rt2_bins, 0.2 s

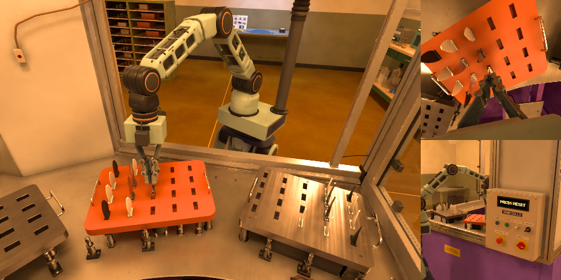R 647 72 171, 9 6 -99, -61 79 0, 5. Base. Camera 946 520 637, -66 -52 -54, -63 77 3

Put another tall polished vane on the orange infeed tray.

0 128 128 124 128 128 128 255 128 128 128
